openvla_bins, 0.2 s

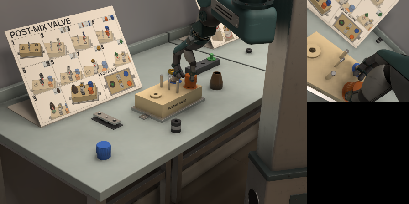R 103 -84 1648, 8 94 33, -65 -21 74, 37, tips 14 19 125, 21 70 125, 4 71 125. Base. Camera 731, 1 -90 -43

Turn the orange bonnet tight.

131 135 114 129 123 126 83 129 129 128 128 128 128 128 128 128 128 128 128
